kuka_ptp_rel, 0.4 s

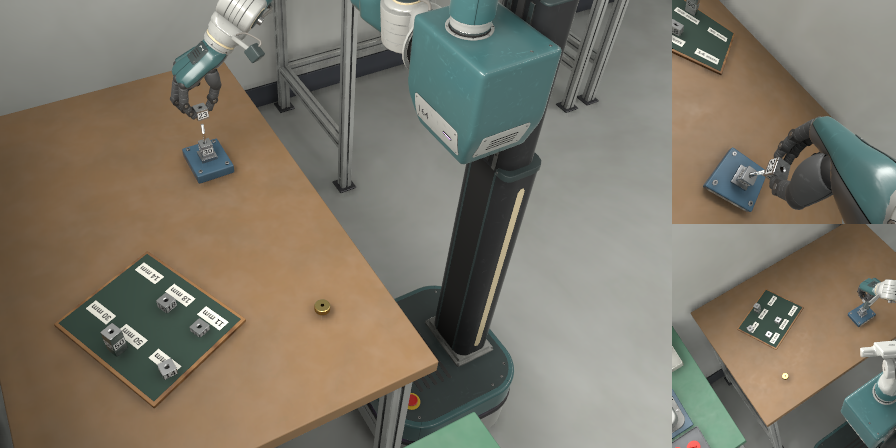R joints 85 87 -78 132 -116 72 -135, 444 -303 148, 1 -10 -99, 100 1 1, 19, tips 15 28 124, 24 62 125, 6 63 125, -10 43 56, -22 42 51. Torso joints 672. Base. Camera 720 776 975, -33 -60 -73, -89 47 1

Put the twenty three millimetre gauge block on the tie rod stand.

PTP_REL {A1 -0.78, A2 -0.42, A3 -0.53, A4 0.21, A5 -1.75, A6 -0.08, A7 1.30}
GRIP(4.4)
SET_base({forward -0.3, left -0.2, turn_left 0.00})
